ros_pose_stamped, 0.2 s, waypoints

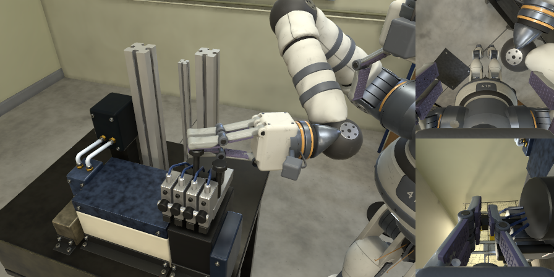R 508 -134 245, 95 -32 4, 6 7 -100, 10. L 282 6 309, 0 0 -100, 0 -100 0, 120. Camera 658 227 546, -34 -73 -59, -91 42 -1
right_pose: {position: {x: 0.5082, y: -0.1335, z: 0.2451}, orientation: {x: -0.380, y: 0.579, z: -0.568, w: 0.444}}
right_gripper: {position: 0.0096}
left_pose: {position: {x: 0.2819, y: 0.0062, z: 0.3087}, orientation: {x: 1.000, y: 0.000, z: 0.000, w: 0.000}}
left_gripper: {position: 0.1200}

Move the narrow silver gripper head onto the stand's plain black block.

right_pose: {position: {x: 0.5072, y: -0.1333, z: 0.2361}, orientation: {x: -0.374, y: 0.577, z: -0.570, w: 0.450}}
right_gripper: {position: 0.0000}
left_pose: {position: {x: 0.2812, y: 0.0063, z: 0.3086}, orientation: {x: 1.000, y: 0.000, z: 0.000, w: 0.000}}
